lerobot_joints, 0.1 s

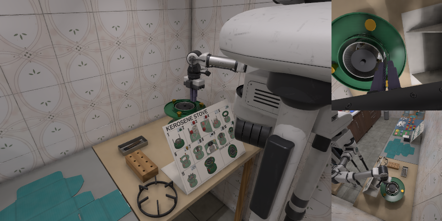R joints 75 99 -83 101 -80 95 -63, 701 -202 253, 0 0 -100, -100 -1 0, 6. Torso joints 658. Base. Camera 21 462 671, 73 -51 -45, -59 -80 -5
{"j1.pos": 75.1, "j2.pos": 99.0, "j3.pos": -83.0, "j4.pos": 101.2, "j5.pos": -79.9, "j6.pos": 94.8, "j7.pos": -63.3, "grip.pos": 6, "t1.pos": 658.1, "forward.pos": 0.0, "left.pos": 0.0, "turn_left.pos": 0.0}

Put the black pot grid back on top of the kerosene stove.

{"j1.pos": 74.5, "j2.pos": 99.0, "j3.pos": -83.1, "j4.pos": 102.2, "j5.pos": -79.7, "j6.pos": 94.6, "j7.pos": -61.8, "grip.pos": 25, "t1.pos": 658.1, "forward.pos": 0.0, "left.pos": 0.0, "turn_left.pos": 0.0}
